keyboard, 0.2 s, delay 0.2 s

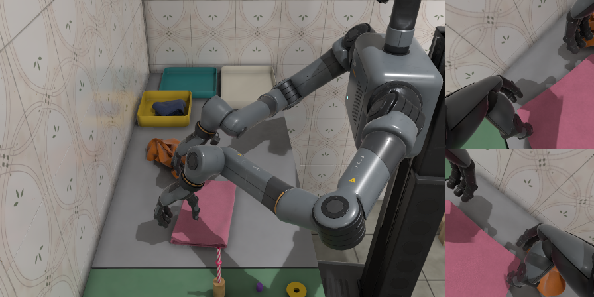R -91 839 1061, 16 99 -1, -99 16 7, 58, tips 17 9 123, 27 84 125, 6 84 125, -16 84 121. L -112 838 866, 17 99 -2, 98 -17 -14, 58, tips 17 -9 124, 27 -83 125, 6 -84 124, -16 -84 121. Base. Camera 1734, 0 58 82, 100 0 0

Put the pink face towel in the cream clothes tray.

R> a4 f13 l1 x4 thumb 0 -2 0 middle 0 -1 0 L> a4 f12 w1 e1 l1 x4 middle 0 2 0
